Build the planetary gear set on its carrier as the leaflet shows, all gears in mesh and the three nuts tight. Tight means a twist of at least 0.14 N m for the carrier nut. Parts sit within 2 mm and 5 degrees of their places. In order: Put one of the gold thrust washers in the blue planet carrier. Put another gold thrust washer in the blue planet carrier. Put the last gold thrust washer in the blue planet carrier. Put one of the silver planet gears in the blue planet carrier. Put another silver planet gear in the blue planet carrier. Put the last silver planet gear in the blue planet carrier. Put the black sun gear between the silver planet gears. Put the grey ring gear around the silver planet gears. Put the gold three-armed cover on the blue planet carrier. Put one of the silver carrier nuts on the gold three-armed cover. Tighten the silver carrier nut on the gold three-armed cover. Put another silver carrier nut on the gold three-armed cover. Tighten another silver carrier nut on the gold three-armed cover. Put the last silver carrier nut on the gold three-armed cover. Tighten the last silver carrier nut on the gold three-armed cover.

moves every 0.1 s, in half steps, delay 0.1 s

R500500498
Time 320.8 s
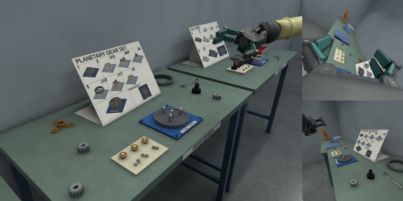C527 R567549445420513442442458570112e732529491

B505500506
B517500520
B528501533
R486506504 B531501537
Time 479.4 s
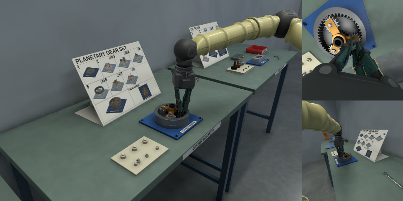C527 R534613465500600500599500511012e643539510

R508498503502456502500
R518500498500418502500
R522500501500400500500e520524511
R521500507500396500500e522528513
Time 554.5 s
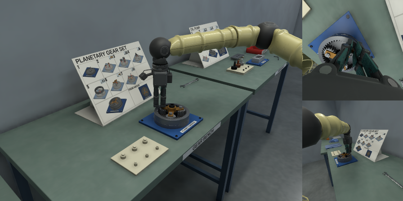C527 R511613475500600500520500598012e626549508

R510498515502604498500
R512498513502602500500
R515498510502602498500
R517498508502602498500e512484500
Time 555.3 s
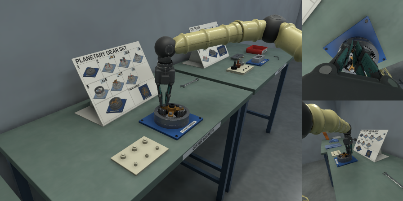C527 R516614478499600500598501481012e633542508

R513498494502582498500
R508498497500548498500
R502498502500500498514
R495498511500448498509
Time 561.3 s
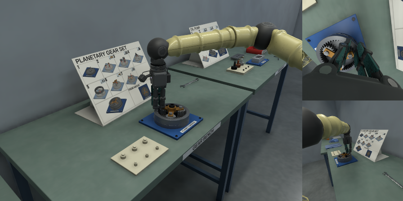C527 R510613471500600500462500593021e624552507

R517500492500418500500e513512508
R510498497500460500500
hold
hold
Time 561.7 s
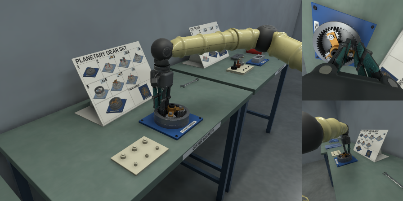C527 R512613470500600500424500565021e626554508

R500500498500508500479
R498500500500518500500
R495500505500552500500
R491500509500586500500
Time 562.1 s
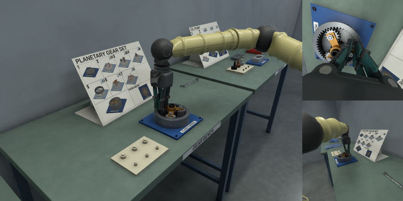C527 R512614470500600500432500573012e626553508

R494500513502600500500
R496500517502604500500e500492498
R498500516502604500500
R502500518502604500500
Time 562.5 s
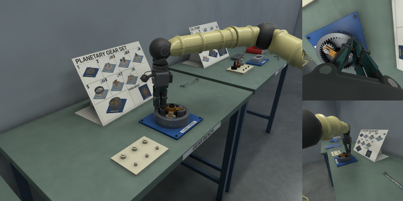C527 R511614474500600500500500600012e626551508

R506500517502604500500
R510500515502604500500
R512500513502604500500e512490502
R515500510502602498500
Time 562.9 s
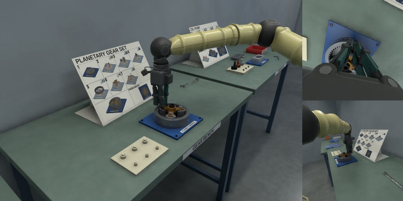C527 R512614477500600499572501570012e629547508

R517500508502602498500
R517500504502600498500
R518500502502598498500
R518498498502598498500e512482498
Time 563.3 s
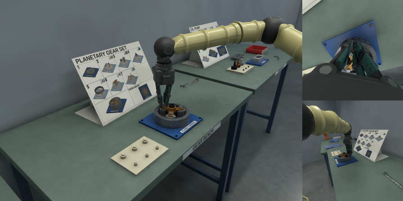C527 R516614478499600499600501499012e632543508

R518498496502598498500e510484499
R515498494502582498500e506484497
R510498497500548498500
R502498502500502498514
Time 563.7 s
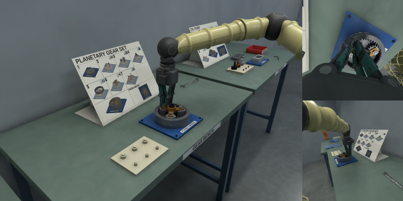C527 R518614477499600500579501439012e634540508

R495498511500448498509
R490500517500412498500
R484502514500402500500
R477500509500402500500e482524500
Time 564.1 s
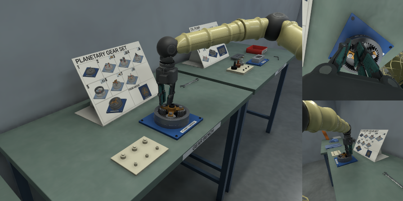C527 R517614480500600500597500477021e633543508

R476498501500400500500e478524499
R475500493500400500500e477520497
R476500487500398500500
R479500483500394500500
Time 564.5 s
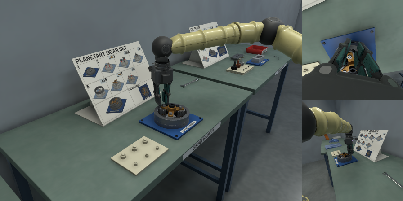C527 R512614480501600500586499550021e627547507

R481498478498392500500
R489500475498394500500e486516498
R492502473500394502500e488520500
R500500474500394502500e494514501
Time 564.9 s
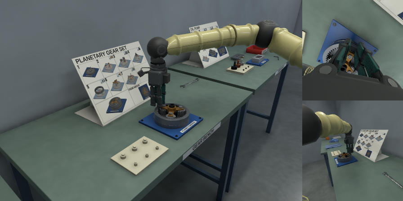C527 R509614476501600500532500595021e624550507

R508498473498394500500e503512504
R515498480498394500500e509514507
R520502487500394500500e511516509
R517500492500418500500
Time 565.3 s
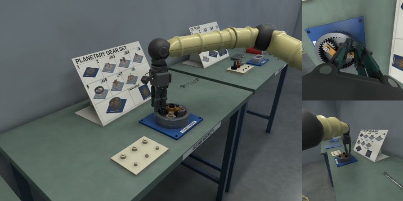C527 R511614470500600500444500583021e625554508

R509498495500462498500
R504500497500490498500
hold
hold
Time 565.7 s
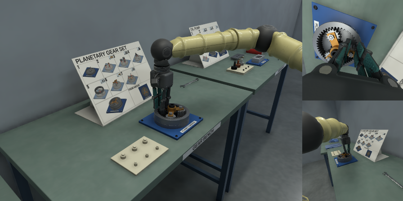C527 R512614470500600500424500565021e626554508

R500500500500506500479
R498500502500518500500
R495500507500552500500
R491500511500586500500
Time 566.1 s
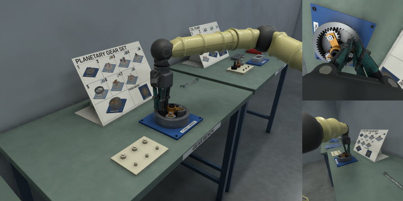C527 R512614470500600500432500573012e625553508

R494500515502602500500e500492498
R496500517502604500500
R500498518502604500500
R504498518502604500500
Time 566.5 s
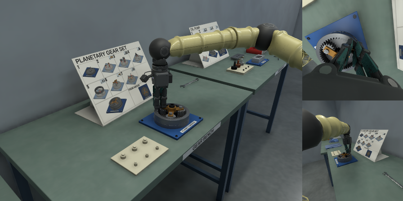C527 R511614474500600500501500600012e626551508

R506500517502602500500e510486501
R510498515502602498500e510488501
R514498512502602498500e512484500
R515498510502602498500e514480500
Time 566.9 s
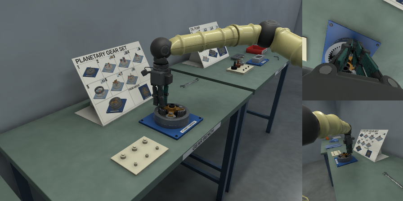C527 R512614477500600499572501570012e628548508

R517498508502602498500e514480500
R519498504502602498500e514482500
R518498502502600498500e514482500
R518498498502598498500e512480498
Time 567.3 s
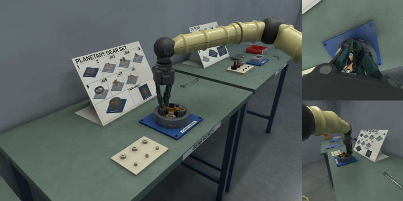C527 R515614479499600500600501509012e631545508

R517498494502598498500e510478497
R515498494500582498500e508482497
R509498495500546498500e504488497
R505498503500502498515
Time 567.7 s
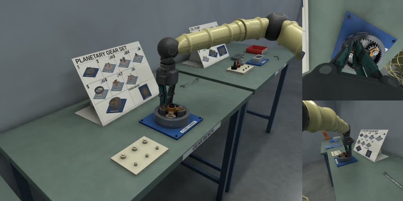C527 R519614477499600500579501439012e634540508

R500498516500452498509
R493498523500418498500
R484500512500408498500e486522502
R478500499500408500500e482522500
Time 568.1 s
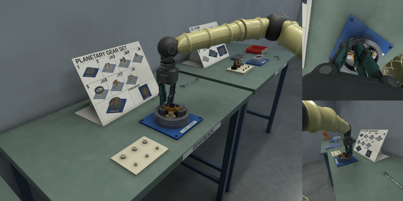C527 R518614481500600500597500474021e633543508

R480500485500408500500e482518498
R487500482500426500500
R494500489500464500500
R500500498500490500500
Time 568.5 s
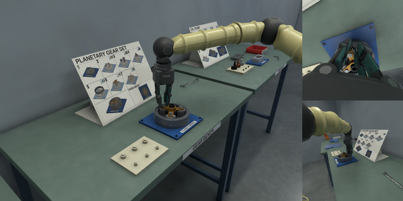C527 R514614478500600500595500532021e630546508

R500500500
hold
R500500498500502500479
hold
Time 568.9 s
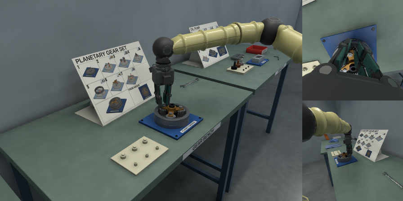C527 R514614478500600500594500533021e630546508

R500498498500500500500
hold
R504498499500516500500
R510498501500552500500
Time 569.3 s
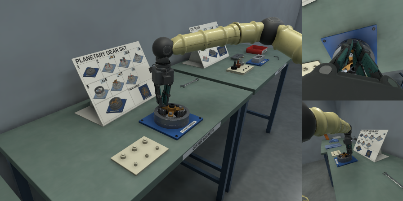C527 R514614478500600500595500531012e630546508

R514498500500578500500
R516498498500588500500e512486500
R516498496500590500500e512486500
R515498494500588498500e510484499
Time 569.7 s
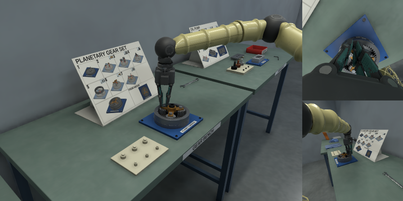C527 R517614478500600500596500474012e633542508

R511498494500572498500e506486497
R505498495500538498500
R502498498
hold
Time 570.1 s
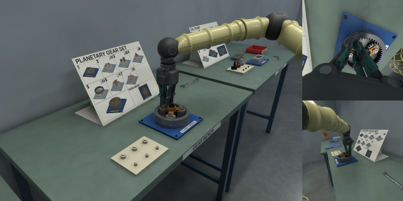C527 R519614478500600500579500438012e633541508

hold
R502498500500502500514
R502498500500502500506
hold
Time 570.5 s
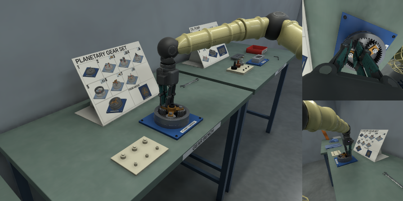C527 R519614478500600500578500438023e634541508

hold
hold
hold
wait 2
R500484498
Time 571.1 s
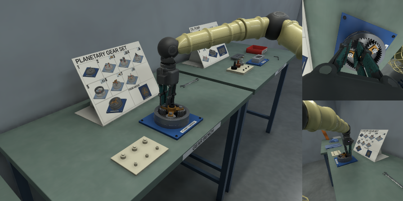C527 R519614478500600500578500437018e634541508

R500468498
R500456498
R503450495504496501540
R511456488509488505540
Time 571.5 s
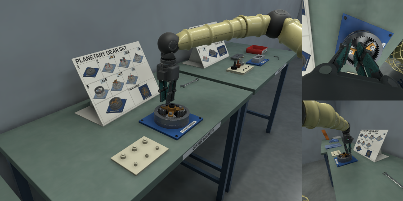C527 R519607477500600500578500438018e635536507

R520466481511482509540
R525472478514478512540
R529472476516474514540
R529472474518474514538e537488505
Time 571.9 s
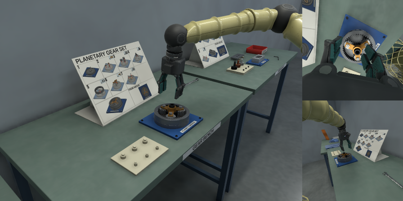C527 R523599473492599509586512450085e642531507

R529472474518474512500
R527472474516474512500
R527470474516474512500
R529470474518474514500
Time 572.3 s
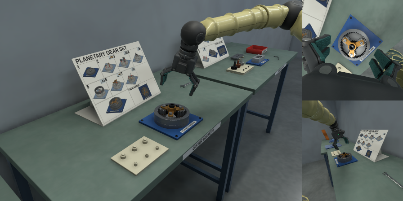C527 R529594468480596519592525469112e649529508

R529472474518474514500
R529472474516474512500
R527472474516474512500
R527472474516474512500
